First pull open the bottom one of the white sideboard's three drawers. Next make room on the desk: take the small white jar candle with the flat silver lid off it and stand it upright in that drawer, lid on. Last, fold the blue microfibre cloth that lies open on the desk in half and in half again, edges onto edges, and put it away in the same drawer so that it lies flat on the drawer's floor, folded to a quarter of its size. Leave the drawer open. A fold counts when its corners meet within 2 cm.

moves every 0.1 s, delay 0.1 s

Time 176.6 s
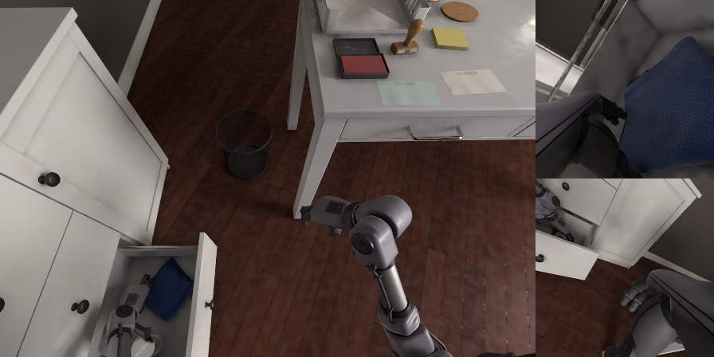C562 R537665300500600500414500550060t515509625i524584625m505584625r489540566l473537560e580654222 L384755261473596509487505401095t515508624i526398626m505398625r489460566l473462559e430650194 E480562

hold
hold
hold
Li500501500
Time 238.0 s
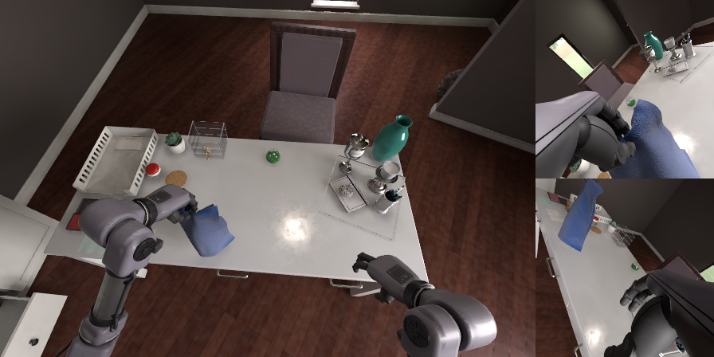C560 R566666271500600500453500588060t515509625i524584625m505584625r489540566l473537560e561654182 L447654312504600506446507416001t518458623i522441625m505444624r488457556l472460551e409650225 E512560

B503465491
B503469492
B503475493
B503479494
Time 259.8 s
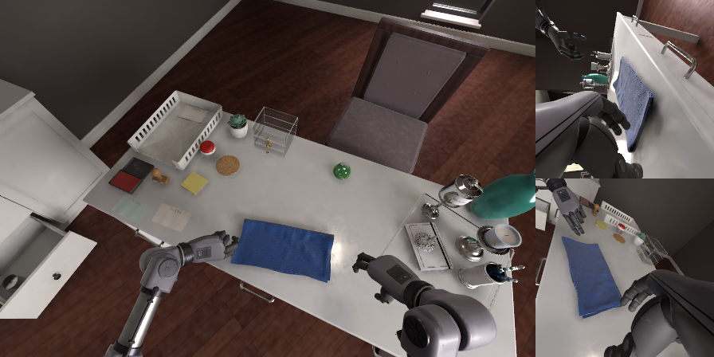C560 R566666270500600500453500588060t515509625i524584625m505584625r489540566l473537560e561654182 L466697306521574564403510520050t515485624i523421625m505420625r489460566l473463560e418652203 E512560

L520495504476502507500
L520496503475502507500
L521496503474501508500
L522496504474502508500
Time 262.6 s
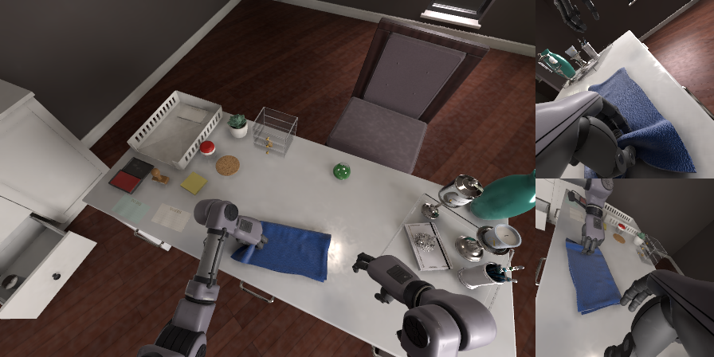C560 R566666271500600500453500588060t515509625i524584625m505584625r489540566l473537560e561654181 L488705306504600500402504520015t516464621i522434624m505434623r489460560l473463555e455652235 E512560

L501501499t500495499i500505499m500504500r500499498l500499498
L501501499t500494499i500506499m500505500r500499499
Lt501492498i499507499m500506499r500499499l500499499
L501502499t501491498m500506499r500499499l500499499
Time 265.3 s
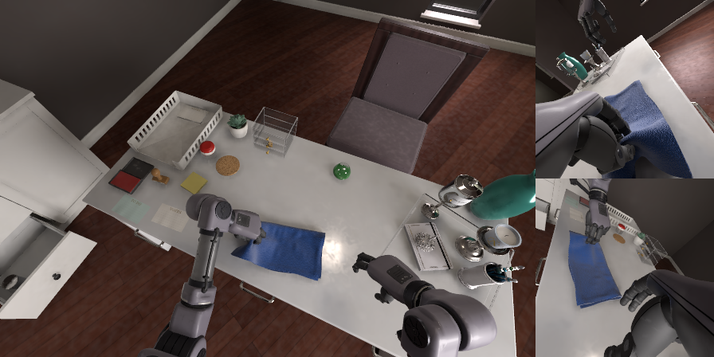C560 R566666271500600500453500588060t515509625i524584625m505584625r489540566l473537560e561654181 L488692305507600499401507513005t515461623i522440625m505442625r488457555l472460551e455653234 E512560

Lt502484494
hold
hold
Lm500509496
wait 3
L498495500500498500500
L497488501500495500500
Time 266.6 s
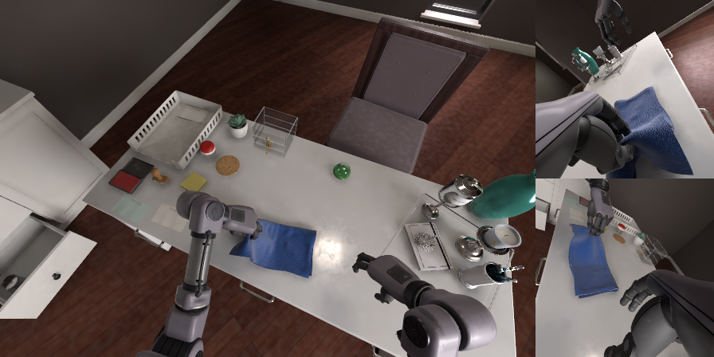C560 R566666271500600500453500588060t515509625i524584625m505584625r489540566l473537560e561654182 L485682307507600500400507499004t515461623i522441625m505442625r488457555l472460551e454653232 E512560

L480468507500482500500
L476472508500481500500
L473474509500481500500
L471476510500480500500
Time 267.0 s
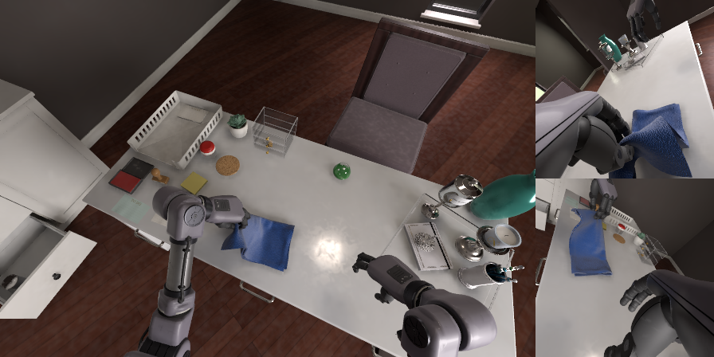C560 R566666271500600500453500588060t515509625i524584625m505584625r489540566l473537560e561654181 L477669310507600502404507474004t514461623i521441625m505442625r488457555l472460551e446654232 E512560

L470478511500480500500
L470481511500480500500
L469485511500480500500
L469490511500480500500
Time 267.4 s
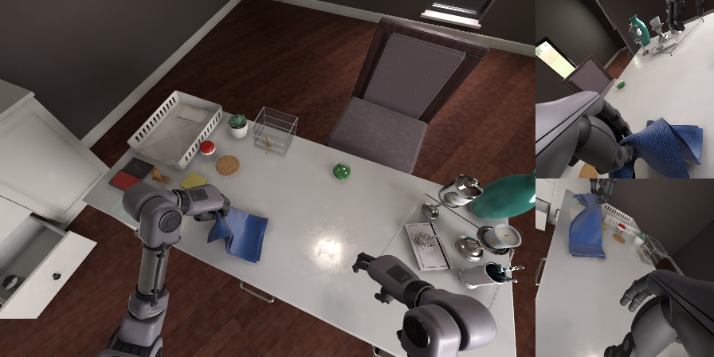C560 R566666271500600500453500588060t515509625i524584625m505584625r489540566l473537560e561654181 L464660314506600504415507447004t513461623i521442625m505442625r488457555l472460551e432654233 E512560

L469494511500480500500
L469495511501480500500
L470495511501481500500
L472496510500482500500
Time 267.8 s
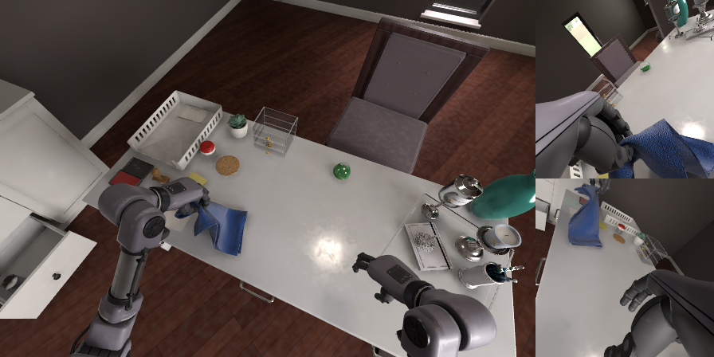C560 R566666271500600500453500588060t515509625i524584625m505584625r489540566l473537560e561654181 L451657319505600505434507426004t512461623i521442625m505442625r488457555l472460551e416651232 E512560

L479497508500486500500
L486498505500491500500
hold
hold
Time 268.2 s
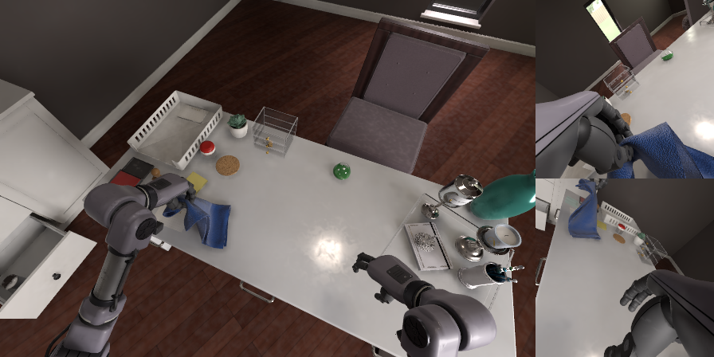C560 R566666271500600500453500588060t515509625i524584625m505584625r489540566l473537560e561654181 L443656322504600506447507415004t512461623i521442625m505442625r488457555l472460551e407648231 E512560

L500500500
hold
hold
hold
R500498500 L500498500
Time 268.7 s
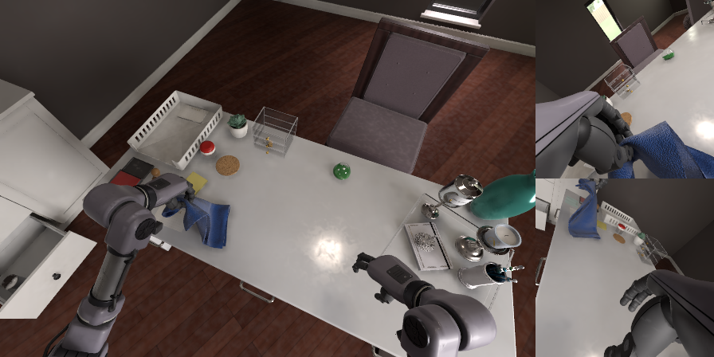C560 R566666271500600500453500588060t515509625i524584625m505584625r489540566l473537560e561654182 L443656322504600506447507415004t512461623i521443625m505442625r488457555l472460551e406648231 E512560

R500493500e500493500 L500492500e502494500
R500485500e500484500 L500485501e503485500
R500478501e500478500 L500478501e502479500
R500473500e502477502 L500473500500499500500e500477502
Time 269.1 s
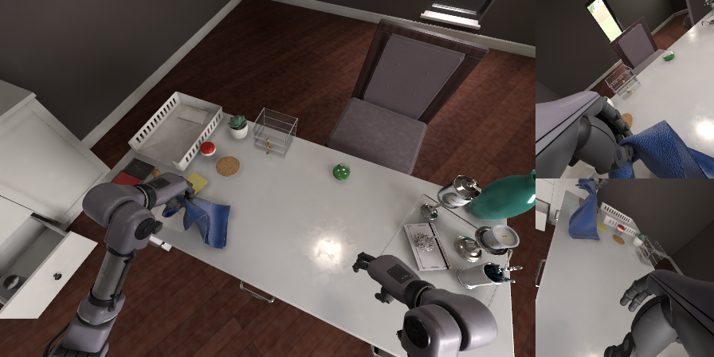C560 R566665271500600500453500588060t515509625i524584625m505584625r489540566l473537560e561654182 L443656322504600506448507415004t512461623i521443625m505442625r488457555l472460551e407648231 E512560

R500474500e502478502 L500473500e499478502
R500476500e501478501 L500475500e499478501
R500478500e500478500 L500478500e500478500
R500479500e500478500 L500479500e500478499
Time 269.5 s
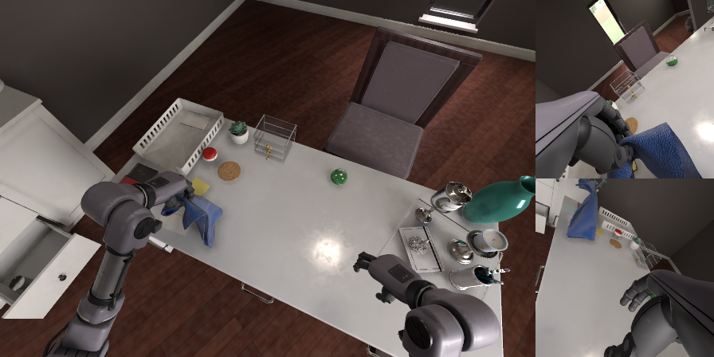C560 R566664271500600500453500588060t515509625i524584625m505584625r489540566l473537560e562654182 L443654322504600506448507415004t512461623i521443625m505442625r488457555l472460551e406647232 E512560

R500479500e500478500 L500479500e500478499
R500478500e500478500 L500478500e500478500
R500478500e500478500 L500478500e500478500
R500480500e500478499 L500479500e500479499
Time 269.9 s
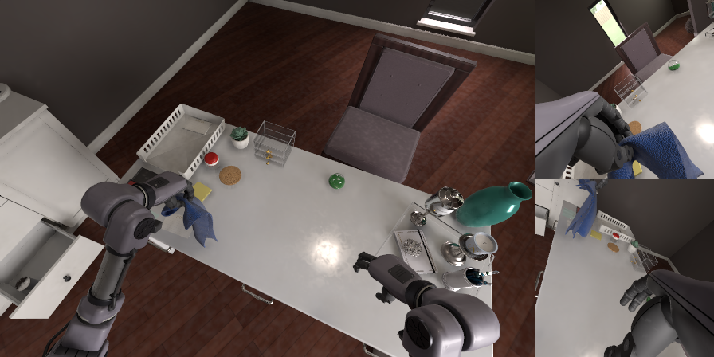C560 R566664271500600500453500588060t515509625i524584625m505584625r489540566l473537560e562654182 L443654322504600506448507415004t512461623i521443625m505442625r488457555l472460551e406647232 E512560

R500483500e498478498 L500483500e502479497
R500490500e497483497 L500490500e502485496
hold
hold
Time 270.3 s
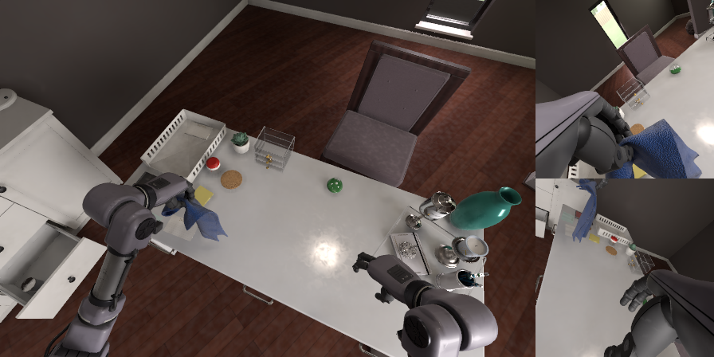C560 R566666271500600500453500588060t515509625i524584625m505584625r489540566l473537560e561654182 L443656322504600506448507415004t512461623i521443625m505442625r488457555l472460551e407648231 E512560

hold
hold
hold
hold
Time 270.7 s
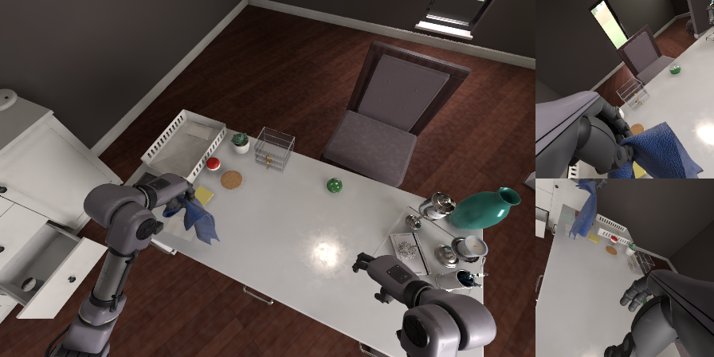C560 R566666271500600500453500588060t515509625i524584625m505584625r489540566l473537560e561654181 L443656322504600506448507415004t512461623i521443625m505442625r488457555l472460551e407648231 E512560

hold
hold
hold
hold
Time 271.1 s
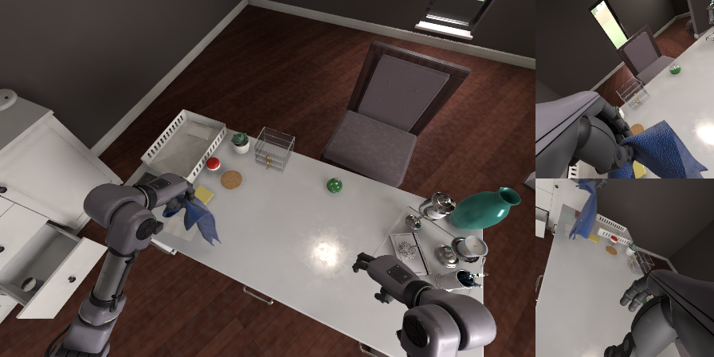C560 R566666271500600500453500588060t515509625i524584625m505584625r489540566l473537560e561654182 L443656322504600506448507415004t512461623i521443625m505442625r488457555l472460551e407648231 E512560

hold
hold
hold
hold
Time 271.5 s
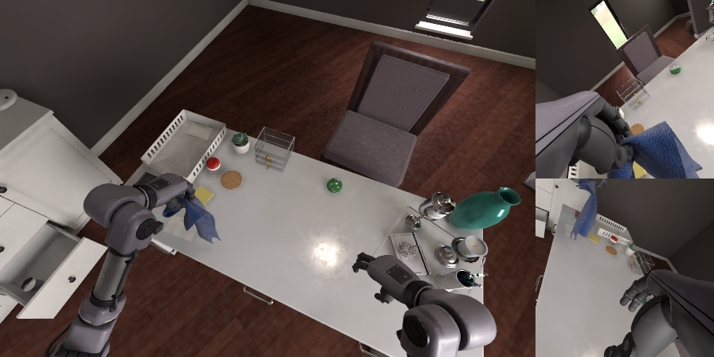C560 R566666271500600500453500588060t515509625i524584625m505584625r489540566l473537560e561654182 L443656322504600506448507415004t512461623i521443625m505442625r488457555l472460551e407648231 E512560

hold
hold
hold
hold
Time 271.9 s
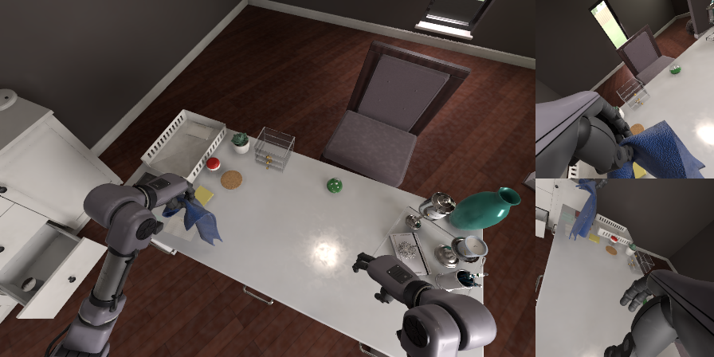C560 R566666271500600500453500588060t515509625i524584625m505584625r489540566l473537560e561654182 L443656322504600506448507415004t512461623i521443625m505442625r488457555l472460551e407648231 E512560

hold
hold
hold
E486501
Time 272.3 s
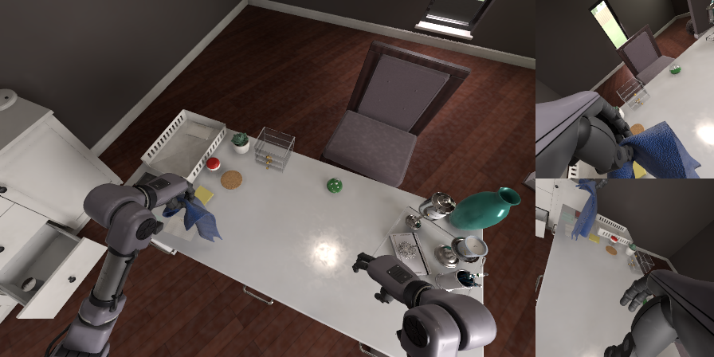C560 R566666271500600500453500588060t515509625i524584625m505584625r489540566l473537560e561654182 L443656322504600506448507415004t512461623i521443625m505442625r488457555l472460551e407648231 E512560

E459503
E425505
E400507
E394507
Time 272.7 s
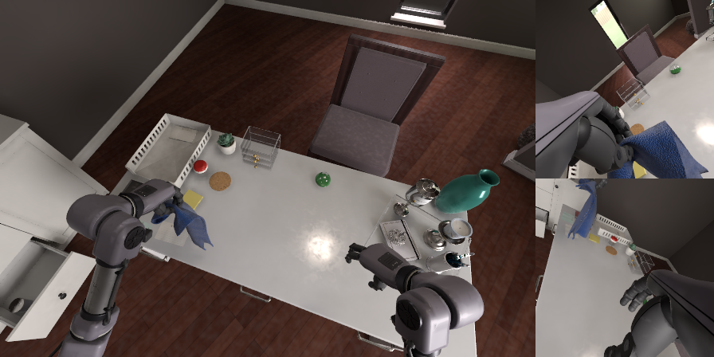C561 R560666279500600500442500582060t515509625i524584625m505584625r489540566l473537560e567654190 L432656314503600506460507409004t512461623i521443625m505442625r488457555l472460551e408648219 E504560

E411506
E443503
hold
hold
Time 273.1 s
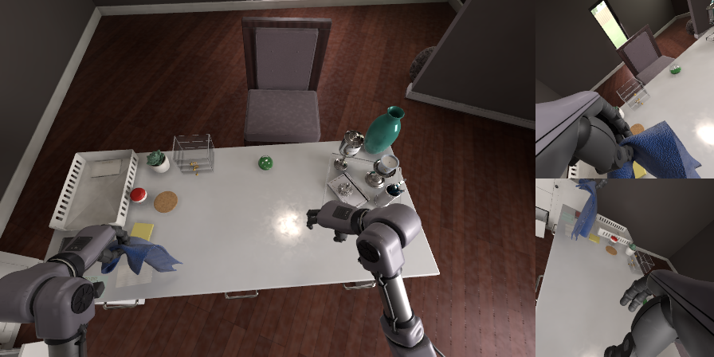C562 R539665299500600500415500553060t515509625i524584625m505584625r489540566l473537560e579654219 L407656282501600507497507400004t512461623i521443625m505442625r488457555l472460551e421647185 E482562

hold
hold
hold
hold
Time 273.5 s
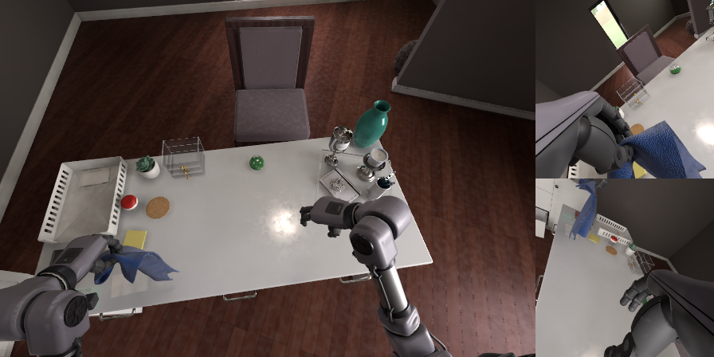C562 R537665300500600500414500550060t515509625i524584625m505584625r489540566l473537560e580654222 L406656279500600507501507400004t512461623i521443625m505442625r488457555l472460551e423647183 E480562

hold
hold
B500502500
B499507500
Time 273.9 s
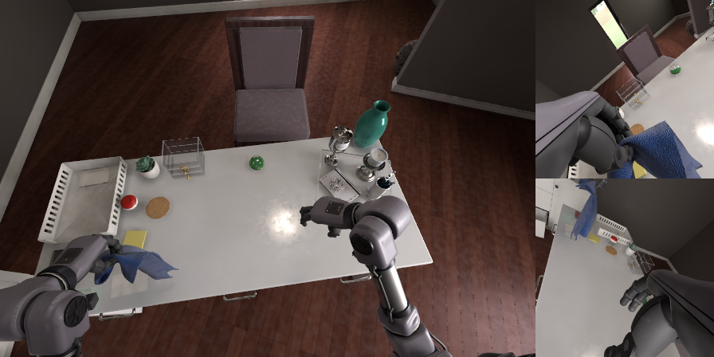C562 R537665300500600500413500550060t515509625i524584625m505584625r489540566l473537560e580654222 L406656279500600507501507400004t512461623i521443625m505442625r488457555l472460551e423647183 E480562

B499513501
B499518501
B500523501
B499527501
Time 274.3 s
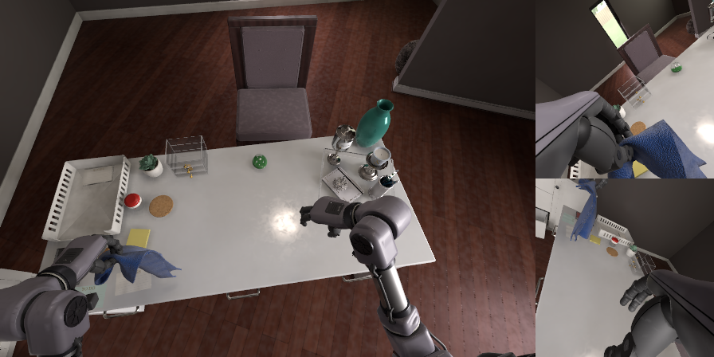C562 R537665300500600500413500550060t515509625i524584625m505584625r489540566l473537560e579654222 L406656279500600507501507400004t512461623i521443625m505442625r488457555l472460551e422647182 E480562

B499532502
B498537503
B498541503
B498545503
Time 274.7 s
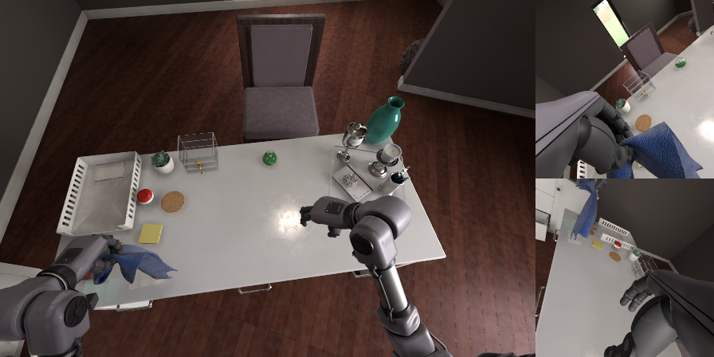C562 R537665300500600500413500550060t515509625i524584625m505584625r489540566l473537560e580654222 L406656279500600507501507400004t512461623i521443625m505442625r488457555l472460551e423647182 E480562

B499550503
B498554503
B498558503
B498560503
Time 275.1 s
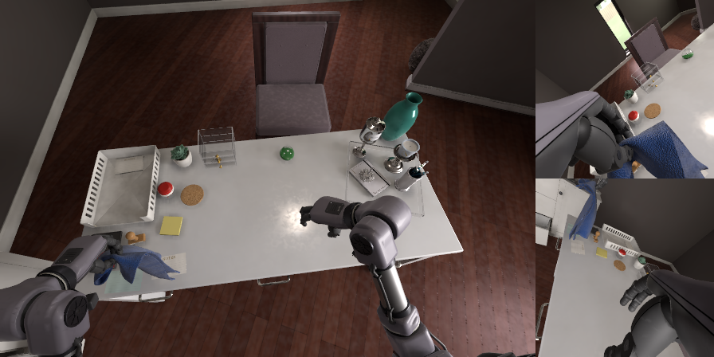C562 R537665300500600500413500550060t515509625i524584625m505584625r489540566l473537560e577654221 L406656279500600507501507400004t512461623i521443625m505442625r488457555l472460551e420647181 E480562

B498563504
B497567504
B497569504
B497573504
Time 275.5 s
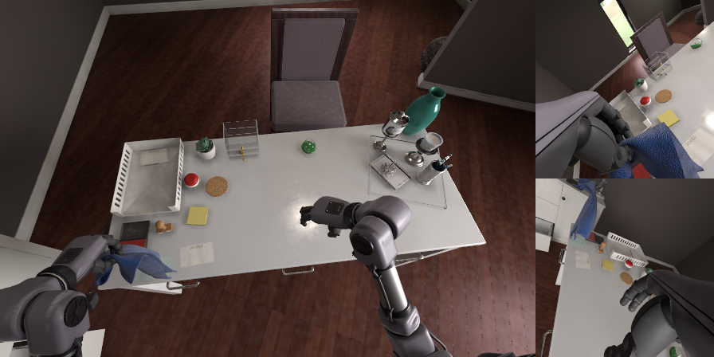C562 R537665300500600500413500550060t515509625i524584625m505584625r489540566l473537560e580654222 L405655279500600507501507400004t512461623i521443625m505442625r488457555l472460551e423647182 E480562

B497574505
B497574505
B497577504
B497577504
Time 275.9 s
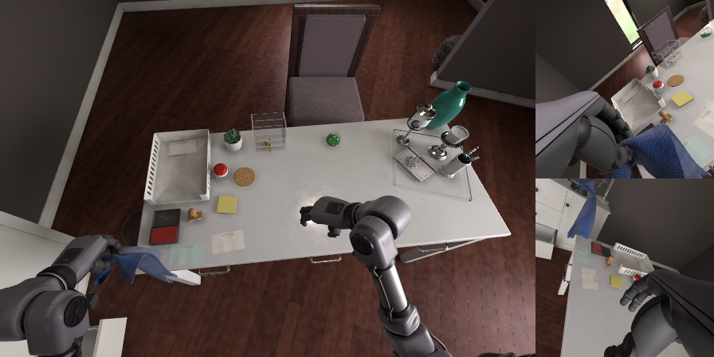C562 R537665300500600500413500550060t515509625i524584625m505584625r489540566l473537560e576654221 L406656279500600507501507400004t512461623i521443625m505442625r488457555l472460551e419647181 E480562

B497578505
B497578505
B497580505
B496579504
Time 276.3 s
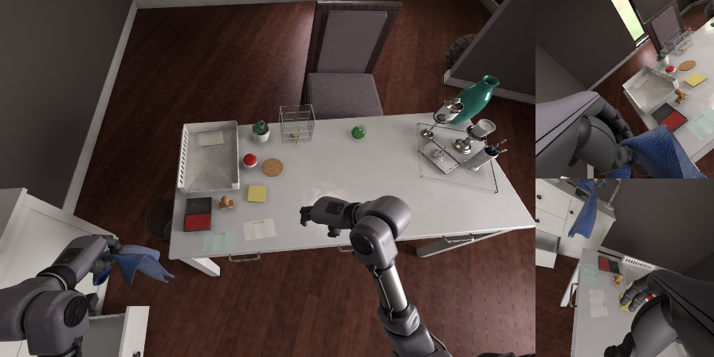C562 R537665300500600500413500550060t515509625i524584625m505584625r489540566l473537560e580654222 L406656279500600507501507400004t512461623i521443625m505442625r488457555l472460551e423647182 E480562

B496578505
B497577505
B497576505
B497576504
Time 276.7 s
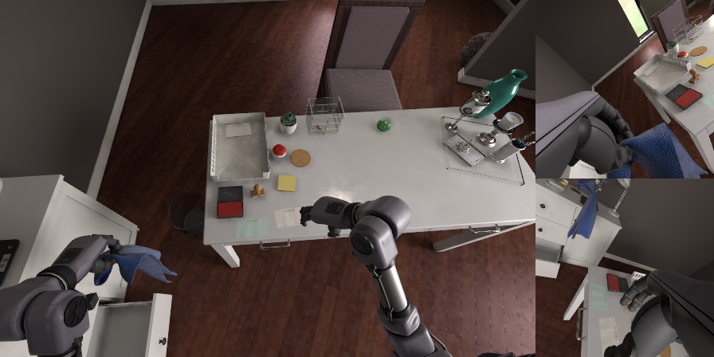C562 R537665300500600500413500550060t515509625i524584625m505584625r489540566l473537560e580654222 L406656279500600507501507400004t512461623i521443625m505442625r488457555l472460551e423647183 E480562

B497574504
B497572504
B497568504
B498564504
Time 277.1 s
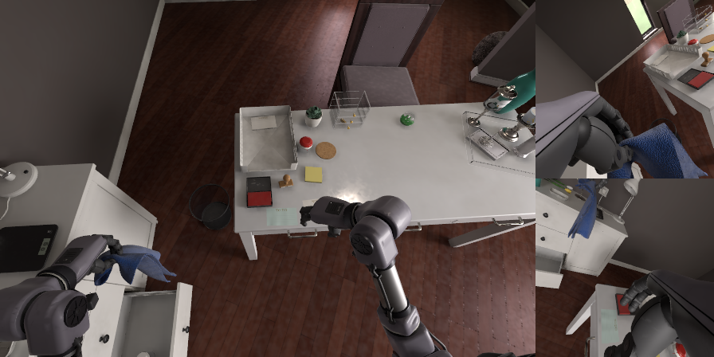C562 R537665300500600500413500550060t515509625i524584625m505584625r489540566l473537560e580654222 L406656279500600507501507400004t512461623i521443625m505442625r488457555l472460551e423647182 E480562

B498562504
B498559504
B498554503
B498550503
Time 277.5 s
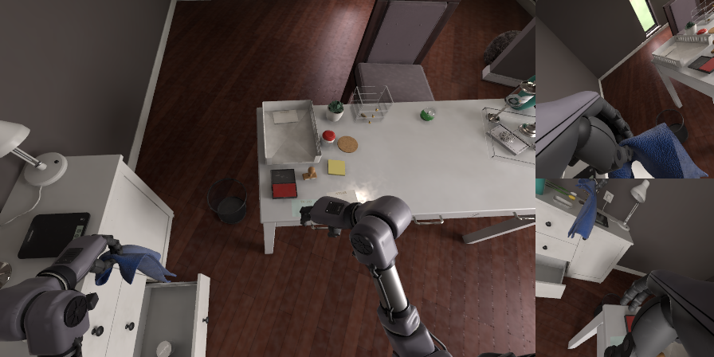C562 R537665300500600500413500550060t515509625i524584625m505584625r489540566l473537560e577654221 L405655279500600507501507400004t512461623i521443625m505442625r488457555l472460551e420647181 E480562

B498547503
B498543503
B499538502
B499534502
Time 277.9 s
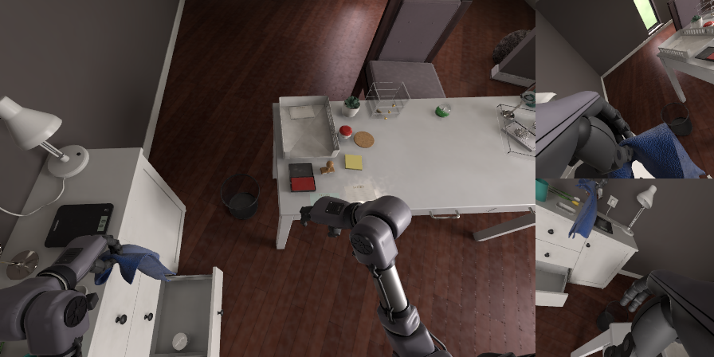C562 R537665300500600500413500550060t515509625i524584625m505584625r489540566l473537560e580654222 L405655279500600507501507400004t512461623i521443625m505442625r488457555l472460551e423647183 E480562

B499529501
B499525501
B499520501
B499514501
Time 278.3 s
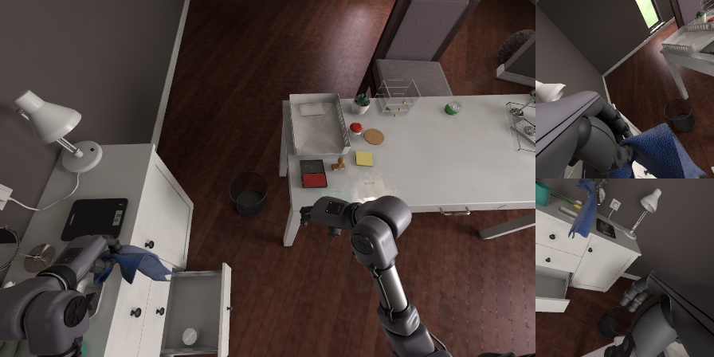C562 R537665300500600500413500550060t515509625i524584625m505584625r489540566l473537560e580654222 L406656279500600507501507400004t512461623i521443625m505442625r488457555l472460551e423647183 E480562

B500509501
hold
hold
hold
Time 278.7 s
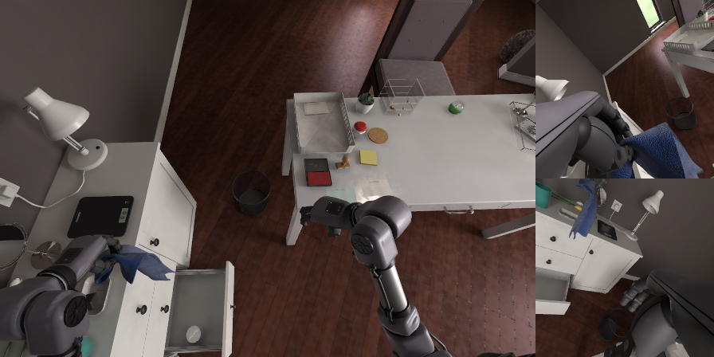C562 R537665300500600500413500550060t515509625i524584625m505584625r489540566l473537560e580654222 L406656279500600507501507400004t512461623i521443625m505442625r488457555l472460551e423647183 E480562

hold
hold
hold
hold
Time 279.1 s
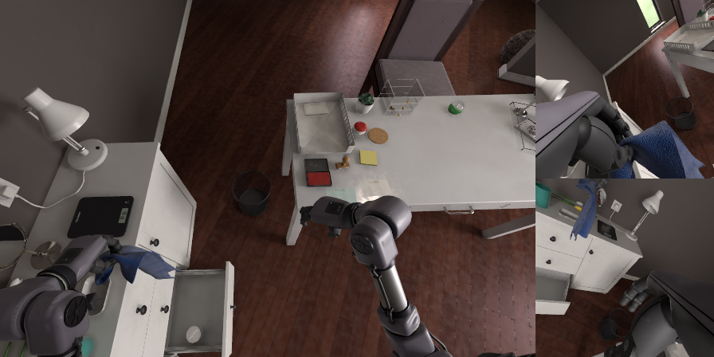C562 R537665300500600500413500550060t515509625i524584625m505584625r489540566l473537560e580654222 L406656279500600507501507400004t512461623i521443625m505442625r488457555l472460551e423647183 E480562

hold
hold
hold
hold
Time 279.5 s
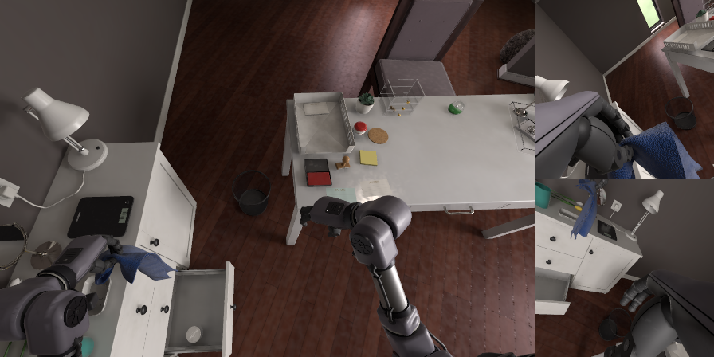C562 R537665300500600500413500550060t515509625i524584625m505584625r489540566l473537560e580654222 L406656279500600507501507400004t512461623i521443625m505442625r488457555l472460551e423647183 E480562

hold
hold
hold
hold
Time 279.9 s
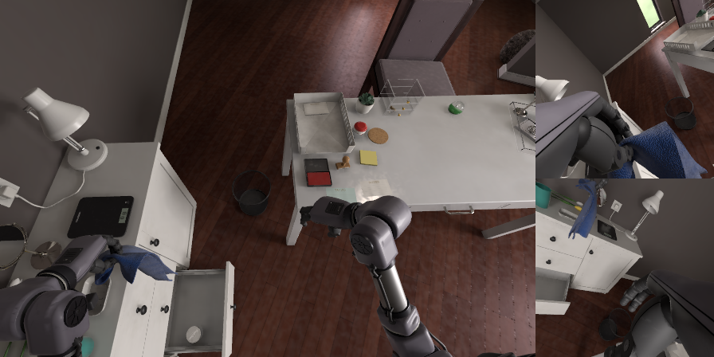C562 R537665300500600500413500550060t515509625i524584625m505584625r489540566l473537560e580654222 L406656279500600507501507400004t512461623i521443625m505442625r488457555l472460551e423647182 E480562

hold
hold
hold
hold
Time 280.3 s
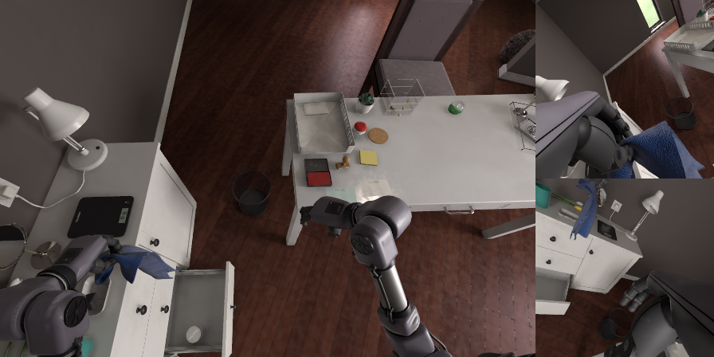C562 R537665300500600500413500550060t515509625i524584625m505584625r489540566l473537560e580654222 L406656279500600507501507400004t512461623i521443625m505442625r488457555l472460551e423647182 E480562

hold
hold
hold
hold
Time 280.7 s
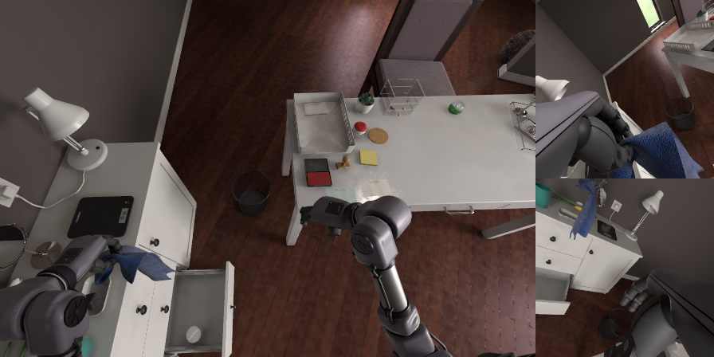C562 R537665300500600500413500550060t515509625i524584625m505584625r489540566l473537560e580654222 L406656279500600507501507400004t512461623i521443625m505442625r488457555l472460551e423647182 E480562

hold
hold
hold
hold
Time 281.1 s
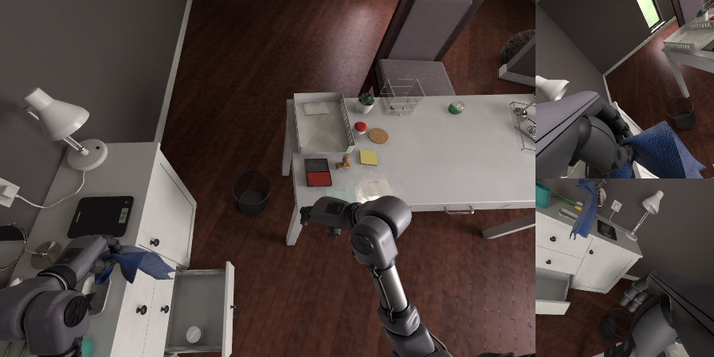C562 R537665300500600500413500550060t515509625i524584625m505584625r489540566l473537560e580654222 L406656279500600507501507400004t512461623i521443625m505442625r488457555l472460551e423647182 E480562

hold
hold
hold
hold
